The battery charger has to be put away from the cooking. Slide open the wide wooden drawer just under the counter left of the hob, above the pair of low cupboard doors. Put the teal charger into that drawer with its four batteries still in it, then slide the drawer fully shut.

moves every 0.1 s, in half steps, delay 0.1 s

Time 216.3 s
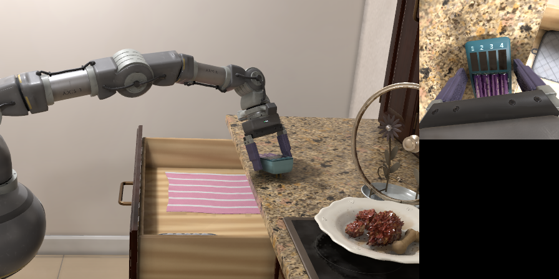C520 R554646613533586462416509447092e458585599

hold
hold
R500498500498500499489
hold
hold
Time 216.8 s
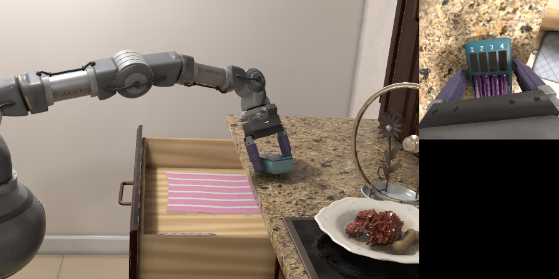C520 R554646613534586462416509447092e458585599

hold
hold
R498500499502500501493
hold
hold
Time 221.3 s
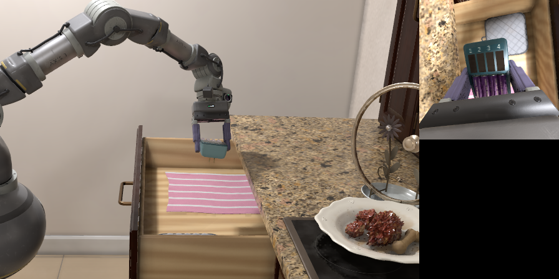C520 R510642619510586450401504487071e444555602

R469566502502504501500
R472568504
R479570504
R483570504
R488568502
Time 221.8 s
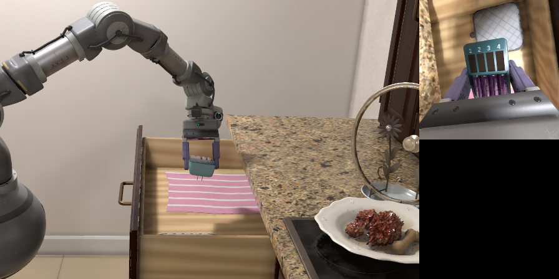C520 R504656619509586451401504489071e445559604

R492566499
R492560499e517532505
R494554498
R496544500
R498538499
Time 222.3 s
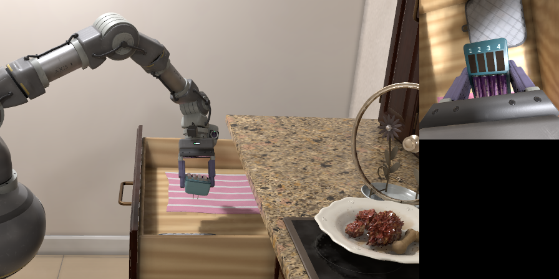C520 R503669619509586451401504489071e449565606

R499530502
R499526502
R499518502
R500510500
R500504500
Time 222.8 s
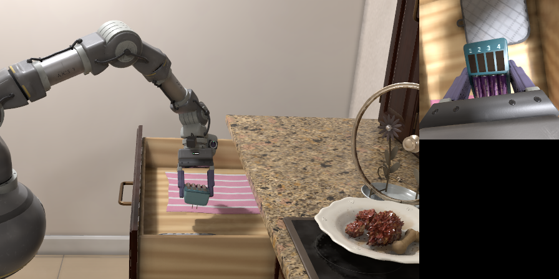C520 R503675619509587451401504489071e450569607

hold
hold
hold
R498500499
R498506499
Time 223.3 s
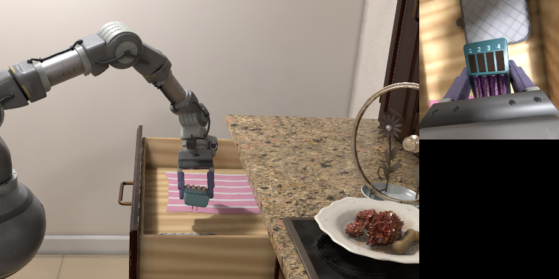C520 R503676619509587451401504489071e450569607

R498510499
R499514502499500502500
R499512502
R499514502
R500514500
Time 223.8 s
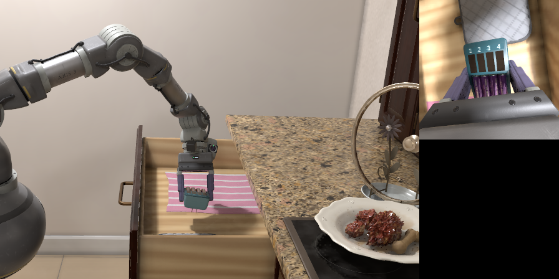C520 R503678620508587451401503489071e450571608

R500514500
R502512501
R502512501499500502500
R500512500
R500514500
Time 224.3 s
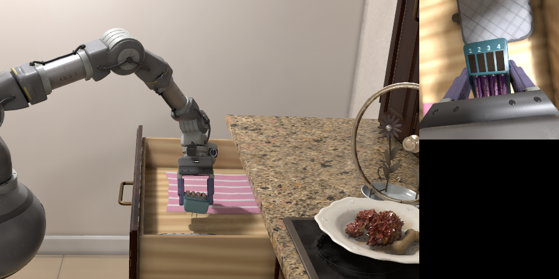C520 R503681620508586450401503489071e451574608

R498514499
R500514500
R500514500
R500514500
R500514500
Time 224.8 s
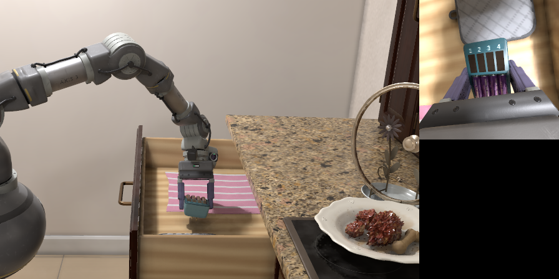C520 R503685620507586450401502489071e452577609

R500514500
R500512500
R500510500
R500508500
R500506500
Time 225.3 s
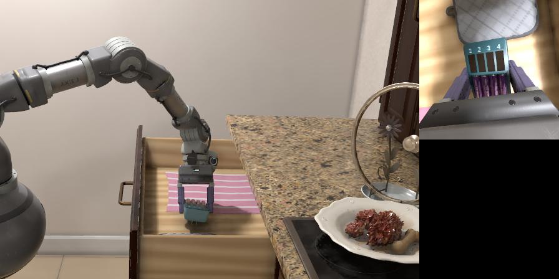C520 R503688620507586450401502489071e452579609

R500504500
R500504500
R500504500
R498504499
R498504499
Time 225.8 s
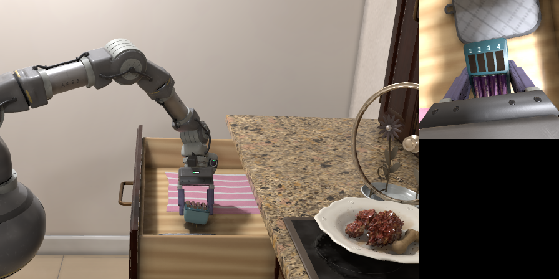C520 R503689620507586450401502489071e452580610

hold
R500502500
R500504500
hold
R500504500
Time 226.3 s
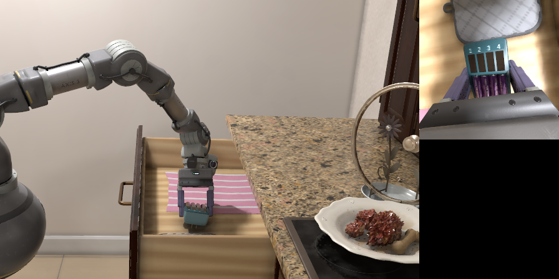C520 R503690620507586450401502489071e453581610

R500504500
R500504500
R498504499
R498498499
hold
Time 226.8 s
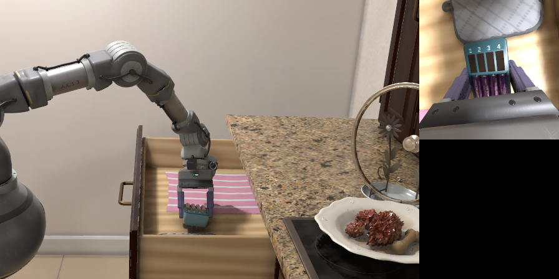C520 R503691619508587451401503489071e453581610

hold
hold
R500498500
hold
R500500500500500500514
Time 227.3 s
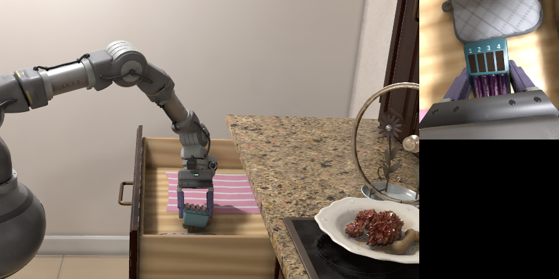C520 R503691619507586450401502489071e453581610

R500500500500500500504
hold
hold
R498500499500500500505
hold
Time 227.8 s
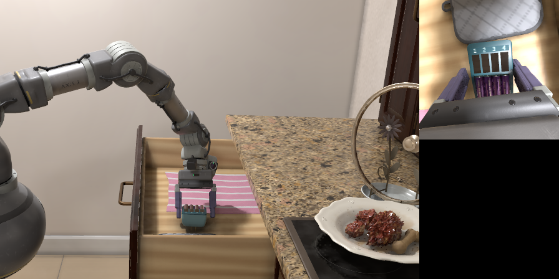C520 R503691619507586450401502489079e453581610

hold
R500498500
hold
hold
R499496502
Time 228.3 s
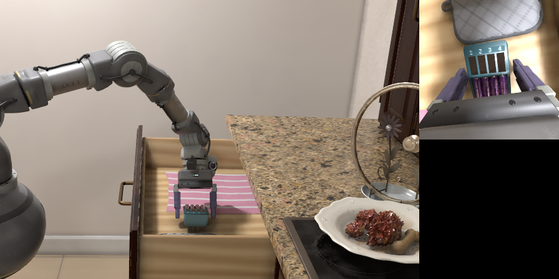C520 R503691619507586450401502489090e453581610

R498492504
R496482509
R496470516
R494454519
R491442522
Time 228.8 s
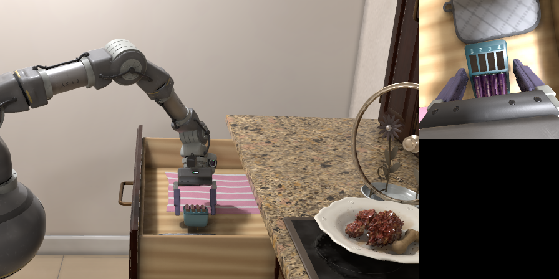C520 R503689621507586450401502489090e452580610

R489428521
R485418522
R483414519
R481414514
R484422508
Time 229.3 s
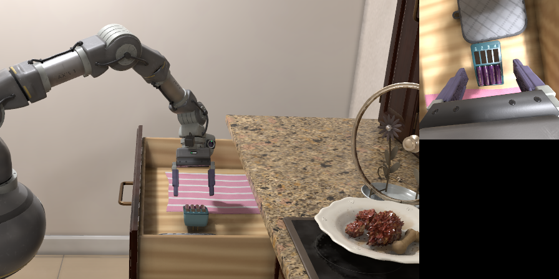C520 R501674625508587450401502489090e448570610

R485434505
R488450502
R492466499
R494478498
hold
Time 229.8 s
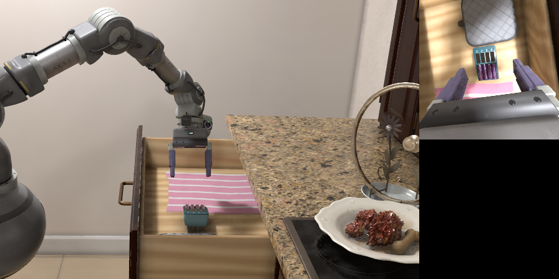C520 R498662626508587450401502489090e444561609

hold
hold
hold
R498498499
R497496501
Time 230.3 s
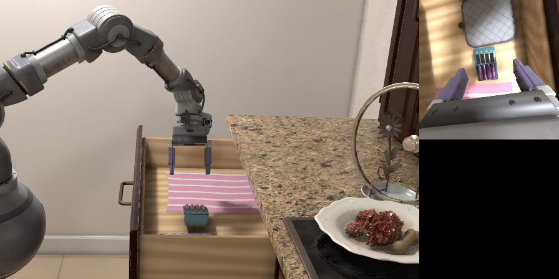C520 R497661626507586450401502489090e444560609

R493494501
R488490504501500498500
R481486505502498496500
R476482505503498497495
R474480506504498495500
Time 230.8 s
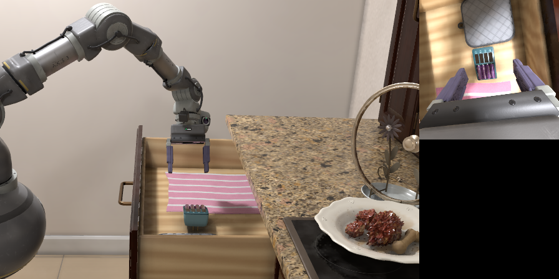C520 R495659627509587451401503488090e442556608

R471476508504500495489
R464472509505498493500
R459470509506498492490
R452468511506498490500
R445468512507498488489e457448489
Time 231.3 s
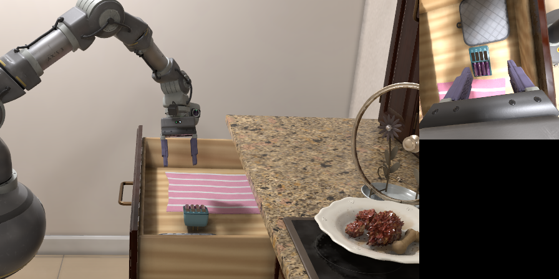C520 R489655628513588454401508487069e437550608

R441468512508496486500
R438472514508496486490
R436476513509496484500
R434482514511496483493
R435486512512494481500
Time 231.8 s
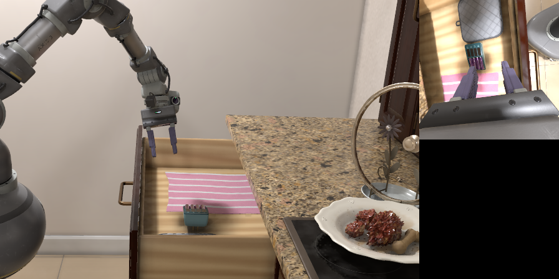C520 R477648631524588460403520486041e425537606

R433490511512494481495
R433496511513494479500
R433504511514494477500
R433510509514494476500
R434516508514494476500
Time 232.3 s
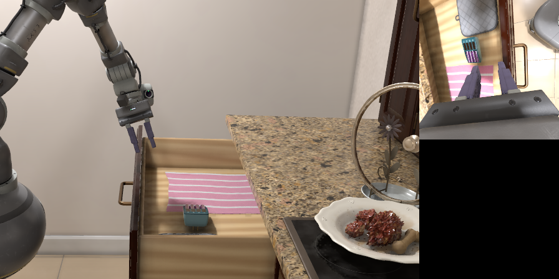C520 R464647633537587468407534484036e415531606

R435524506514494476500
R436530504514494476500
R442536504514492476500
R449540503515492474500
R456546501518492473500
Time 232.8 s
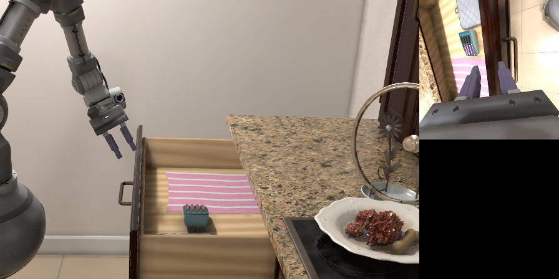C520 R452652635554582479416551484036e404529612

R463552500518492471500
R471556501520492467500
R477558503523490464500
R483562504524490462500
R490564504523488464500
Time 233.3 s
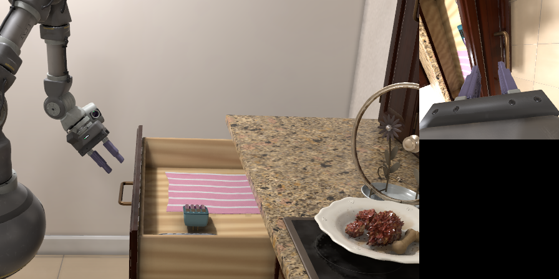C520 R445663635571570492430570487036e400538627

R496566505522490468500
R503568503518492473500
R511562500515494480500
R520554499
R528544501505498493500
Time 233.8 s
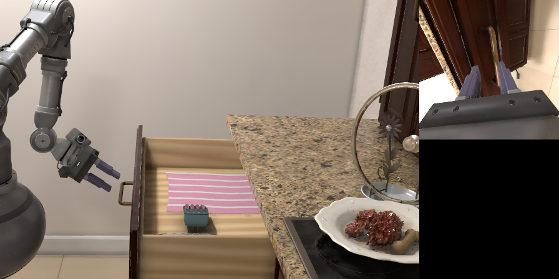C520 R444677636585552506448585495036e401565647

R533534503
R533526505
R532520502
R526514500
R522510500
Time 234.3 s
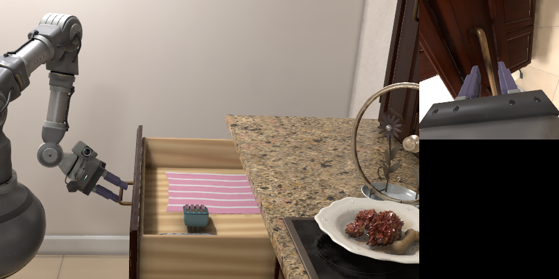C520 R451684636586550507450586496036e406571648

R514508502
R510504502
R506502500
hold
hold
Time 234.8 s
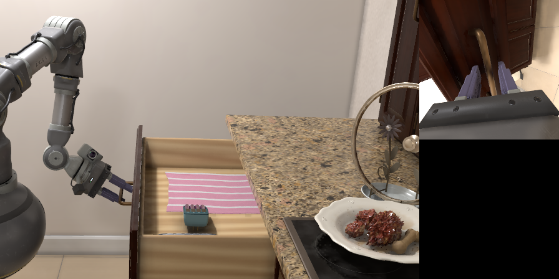C520 R453685636586550508450586496036e407572648

R501500498500500500464
hold
hold
R500500500
hold
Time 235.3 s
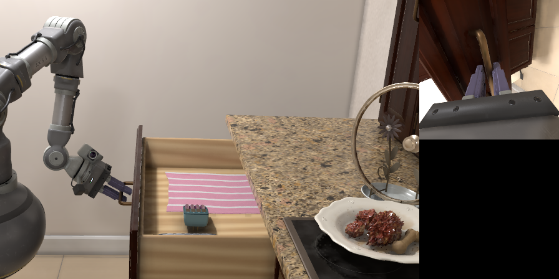C520 R453685636586551508450586495011e407573648

hold
hold
hold
hold
R504498500
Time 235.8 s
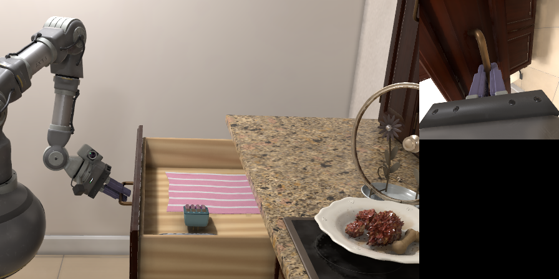C520 R453685636586551508450586495011e407573648

R508498501
R513498501
R519498501
R524498504
R531498504
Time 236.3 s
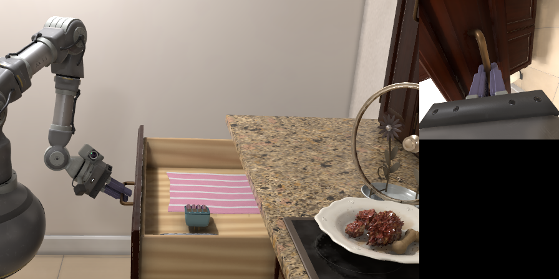C520 R455685636586551508450586495011e408572647

R535498504
R542498504
R546498504
R552498504
R558498506
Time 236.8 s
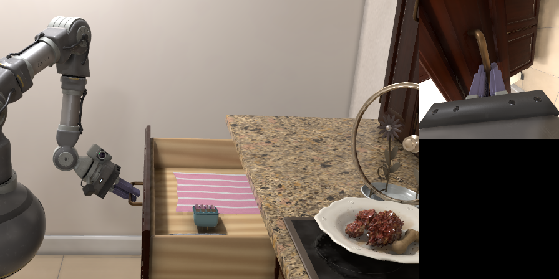C520 R462685637586551508449586495011e412572645

R560498505
R560498505
R560498505
R560498505
R560498505
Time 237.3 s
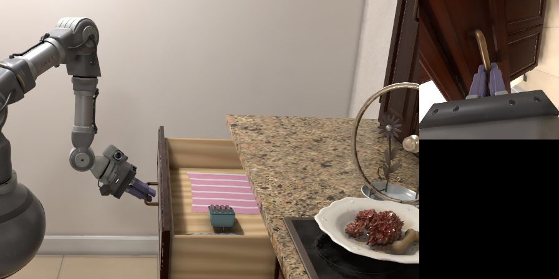C520 R472685638586551508450586495011e417572643

R560498505
R560498505
R560498505
R560498505
R560498505
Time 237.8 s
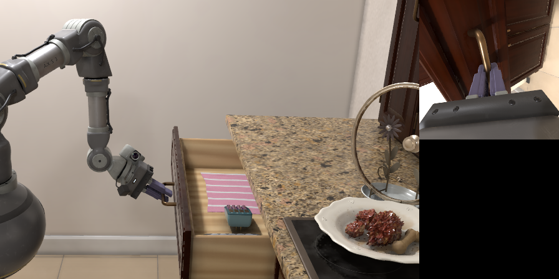C520 R484685639586551508450586495011e423572639

R560498505
R560498505
R560498505
R560498505
R560498505
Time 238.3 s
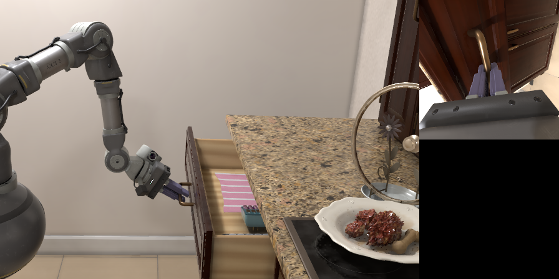C520 R497685640586551508450586495011e427573636

R559498505
R559498505
R559498505
R560498505
R560498505
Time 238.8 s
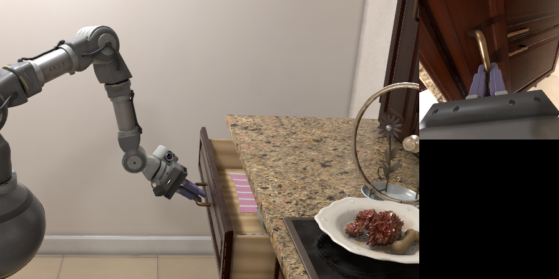C520 R510685641586551508450586495011e433576633

R560498505
R559498505
R556498506
R552498504
R550498505
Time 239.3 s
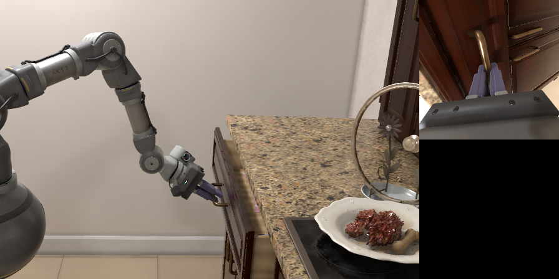C520 R521685642586551507450586495011e436578631

R544498503
R540498503
R533498503
R527498502
R523498503
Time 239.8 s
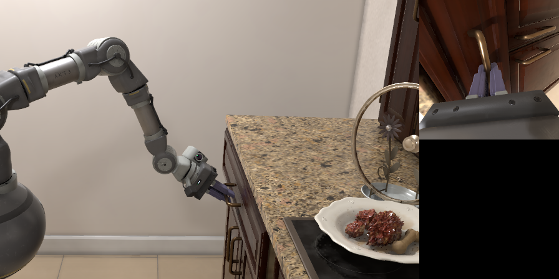C520 R530685643586551507450586495011e439582629

R519498501
hold
R508498501
hold
R504498500
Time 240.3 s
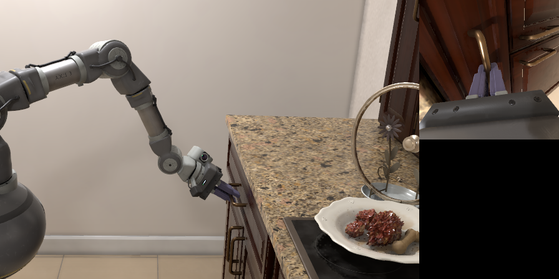C520 R533685643586551507450586495011e440583628

hold
hold
hold
R506498500
R508498501
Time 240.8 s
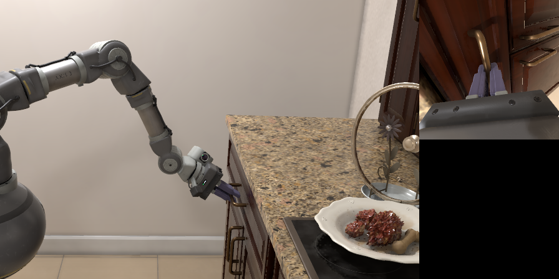C520 R533685643586551507450586495011e440583628

hold
R508498501
R506498500
R508498501
R508498501
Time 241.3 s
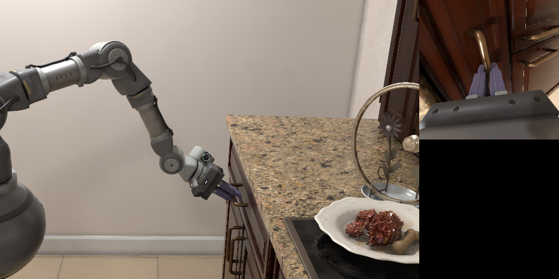C520 R534685643586551507450586495011e441584628

R508498501
R509498499
R509498499
R509498499
R508498501
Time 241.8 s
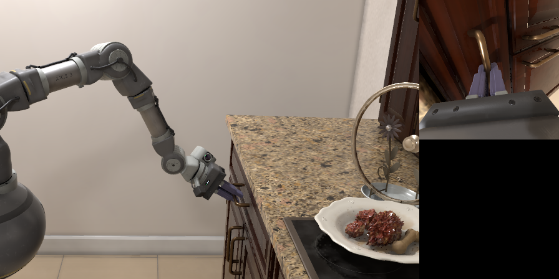C520 R536685644586551507450586495011e441584628

R508498501
R508498501
R511498500
R513498501
hold
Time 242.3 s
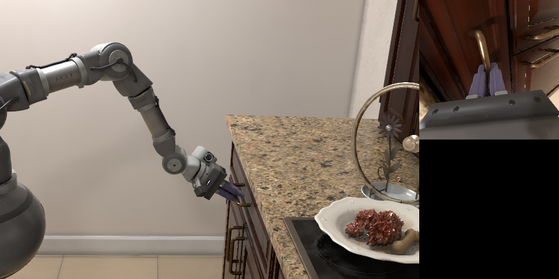C520 R536685644586551507449586495011e441584627

R514498502
R502500501500500500500
hold
hold
hold
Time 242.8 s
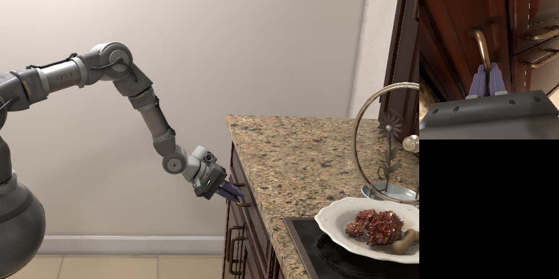C520 R536685644586551508449586495011e441584627

R503500499
hold
R500500500
hold
hold
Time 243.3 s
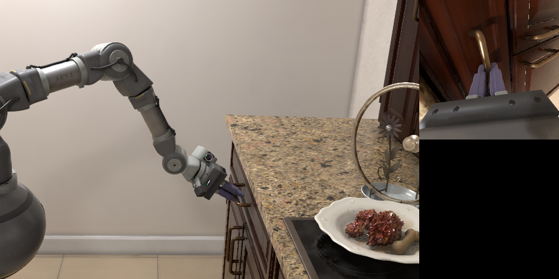C520 R536685644586551508449586495011e441584627

hold
hold
hold
hold
hold
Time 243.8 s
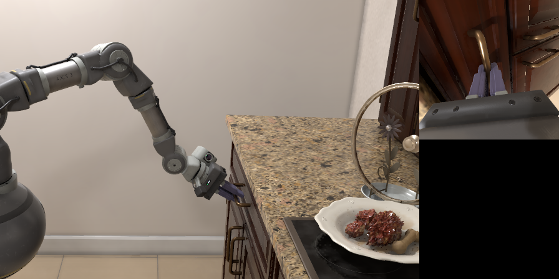C520 R536685644586551508449586495011e441584627

R500500500500500500525
hold
hold
hold
hold
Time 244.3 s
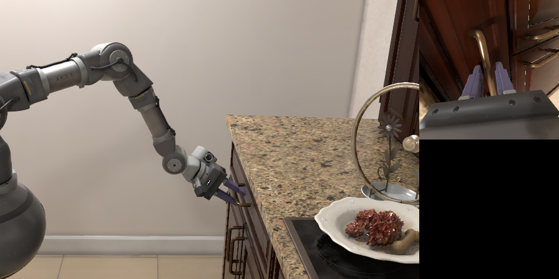C520 R536685644586551508449586495036e441584627

R498496499
R494492498
R486486497
R476482496
R461474495
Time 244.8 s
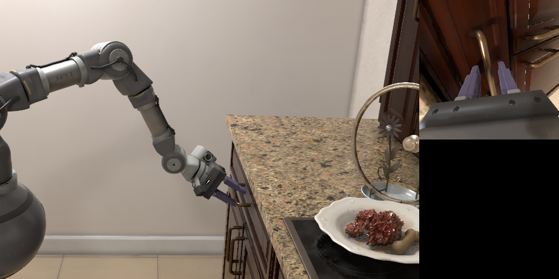C520 R535685643586551508449586495036e441583627

R448470494500500500516
R436462493
R428458492500500500534
R423454492
R422452494500502500531
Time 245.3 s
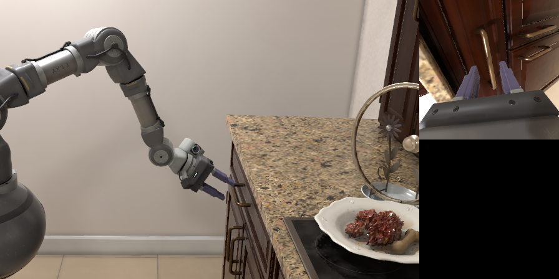C520 R523677642586551508450586495063e435570628

R425454493e456440508
R427458494500502500508e456446506
R436464493e462454504
R447470493e467462502
R461476495e473470502
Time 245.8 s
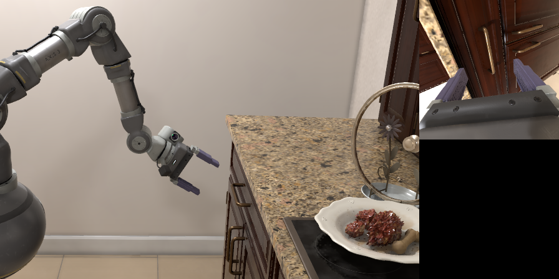C520 R510669641586550508450586495091e429561628

R473484498
R485490500
R494494500
hold
hold
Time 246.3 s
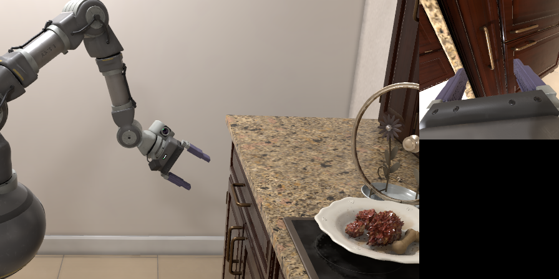C520 R504666641586550507450586495091e425557629

hold
R500500500
hold
hold
hold
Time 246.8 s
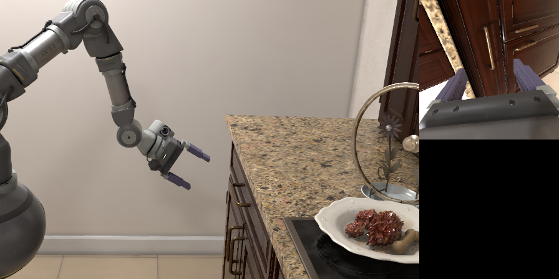C520 R504666641586550507450586495091e425557629

hold
hold
hold
hold
hold
